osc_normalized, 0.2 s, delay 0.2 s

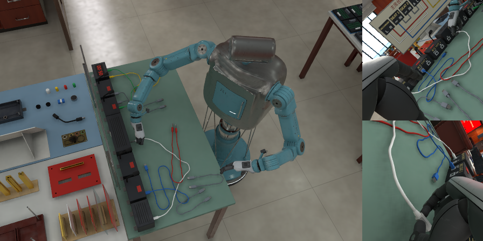R 553 -304 21, 22 -8 -97, 48 88 4, 2, tips 18 34 106, 19 57 108, 7 45 63. L 422 254 183, 19 -23 -96, -61 73 -29, 96, tips 15 12 123, 21 -106 124, 4 -106 125. Base. Camera 1196 472 1795, -44 -32 -84, -65 76 4

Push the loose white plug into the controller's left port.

[0.019, -0.012, 0.000, 0.000, 0.000, 0.000, 1.00, 0.000, 0.000, 0.000, 0.000, 0.000, 0.000, 0.000, 0.000, 0.000, 0.000, 0.000, 0.000, 0.000, 0.000, 0.000, -1.00, 0.000, 0.000, 0.000, 0.000, 0.000, 0.000, 0.000, 0.000, 0.000, 0.000, 0.000, 0.000]
